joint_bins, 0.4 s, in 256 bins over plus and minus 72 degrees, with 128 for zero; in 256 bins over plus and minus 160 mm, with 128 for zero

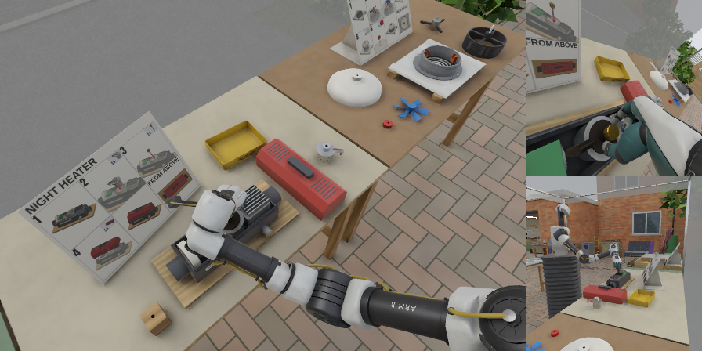R joints 41 9 69 -29 -97 70, 563 -403 136, 1 1 -100, 14 -99 -1, 21, tips 15 22 124, 15 73 126, 6 43 74, -10 41 66, -21 39 59. Torso joints 358. Base. Camera 314 2 931, 19 -56 -80, -95 -31 -1

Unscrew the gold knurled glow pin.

151 126 86 127 113 182 33 128 132 128 128 122 128 128 128 128 128 128 128 128 128 128 128 128 128 128
